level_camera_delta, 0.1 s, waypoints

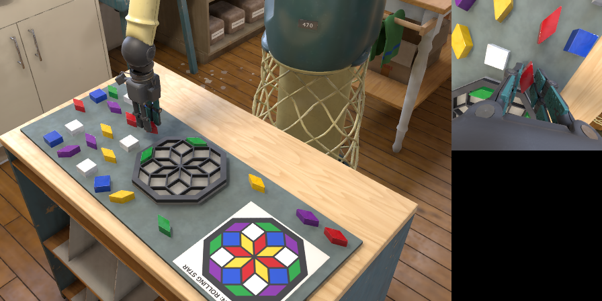R -231 916 1173, 0 100 0, 63 0 77, 25. Base. Camera 987, -1 66 75, 100 1 0

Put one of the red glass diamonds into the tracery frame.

R510480470501492500494 B500500500
